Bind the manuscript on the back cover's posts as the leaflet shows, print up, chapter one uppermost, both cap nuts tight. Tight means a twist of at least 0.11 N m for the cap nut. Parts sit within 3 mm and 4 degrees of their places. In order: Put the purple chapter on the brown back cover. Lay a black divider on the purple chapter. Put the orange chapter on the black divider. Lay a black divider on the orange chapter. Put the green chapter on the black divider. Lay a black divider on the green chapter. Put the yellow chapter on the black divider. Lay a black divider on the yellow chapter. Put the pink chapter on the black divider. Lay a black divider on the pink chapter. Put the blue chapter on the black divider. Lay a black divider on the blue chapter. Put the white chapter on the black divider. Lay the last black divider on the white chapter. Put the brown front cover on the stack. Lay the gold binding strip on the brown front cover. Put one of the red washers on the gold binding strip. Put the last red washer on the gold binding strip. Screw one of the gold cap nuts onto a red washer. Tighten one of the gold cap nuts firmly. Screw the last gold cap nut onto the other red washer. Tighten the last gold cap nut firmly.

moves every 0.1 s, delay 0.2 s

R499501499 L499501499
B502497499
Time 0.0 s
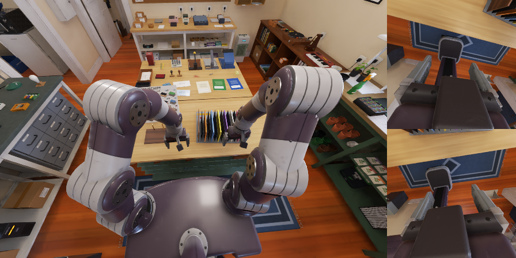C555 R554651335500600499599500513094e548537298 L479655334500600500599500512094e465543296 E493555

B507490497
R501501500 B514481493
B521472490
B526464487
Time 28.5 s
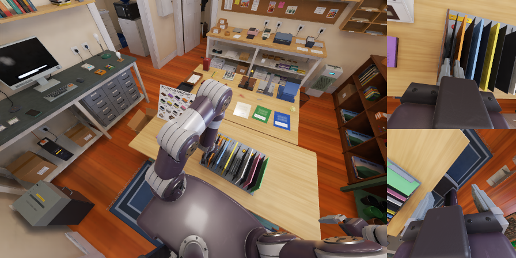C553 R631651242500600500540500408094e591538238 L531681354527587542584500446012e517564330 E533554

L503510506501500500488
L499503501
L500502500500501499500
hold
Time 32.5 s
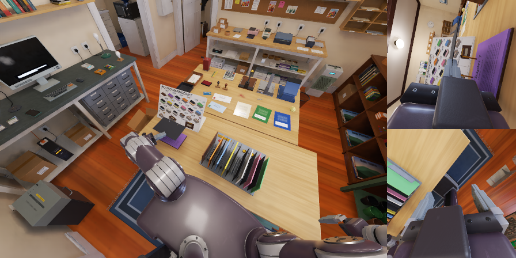C554 R631651242500600500540500408094e592538237 L448694386586499551500600500001e425637333 E533554

hold
hold
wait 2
L501513499
L502524497
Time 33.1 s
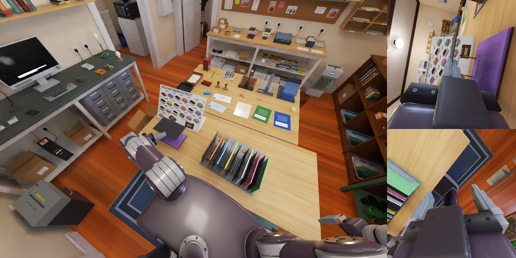C554 R631651242500600500540500408094e592538237 L448694386586500551500600500001e425637333 E533554

L502523498
L500518499
L500513499
L500510499
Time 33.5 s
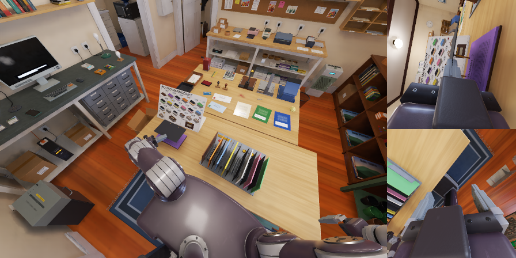C554 R631651242500600500540500408094e592538237 L449702385586500551500600500001e427646331 E533554

L501508500
hold
L500505500
hold
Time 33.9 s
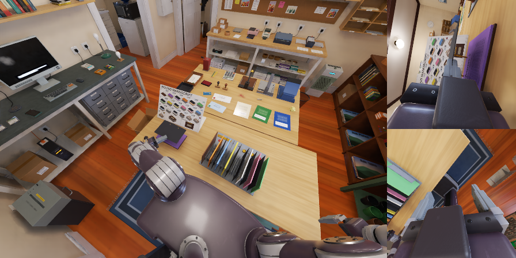C553 R631651242500600500540500408094e592538237 L448704386586499551501600502001e429652329 E533554

hold
L499503501
L499501502
hold
L498503501
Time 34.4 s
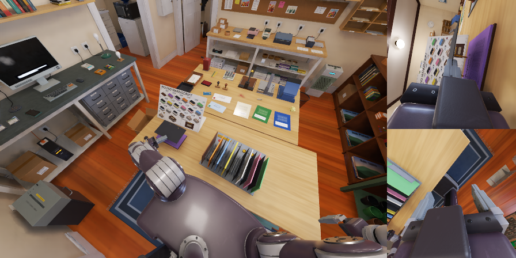C553 R631651242500600500540500408094e592538237 L449704386586498551501600502001e429652329 E533554

L497503500
L498503499
L499503498
hold
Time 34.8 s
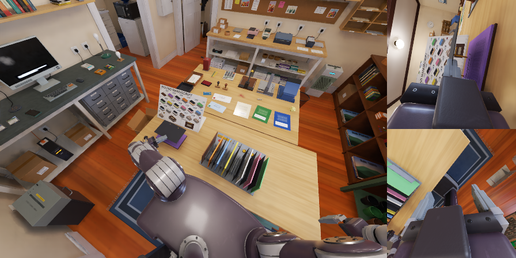C553 R631651242500600500540500408094e592538237 L448704386586499551501600502001e429652329 E533554

L500503499
L501503499
L501504499
L500504500
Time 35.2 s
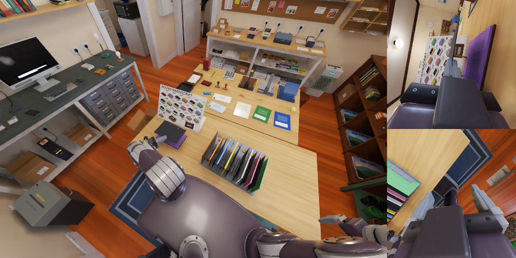C553 R631651242500600500540500408094e592538237 L448704385586499551500600501001e429651329 E533554

hold
hold
hold
L500509500496500502500
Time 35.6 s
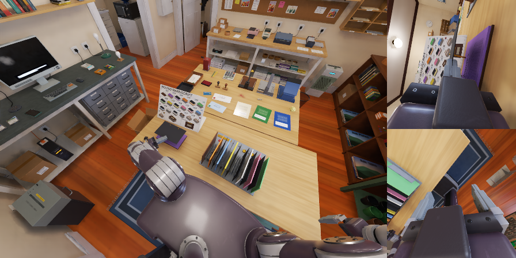C554 R631651242500600500540500408094e592538237 L449705385586500551500600500001e429651328 E533554

L500517500493500504500
L501521501492500505500
L501521501491500506500
L500516501493500505500
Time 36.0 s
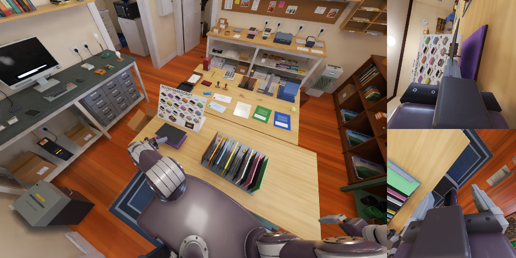C554 R631651242500600500540500408094e592538237 L449710385586507551497600493001e429652328 E533554

L500510501496500503526
L500505500
hold
L500502500499500500500
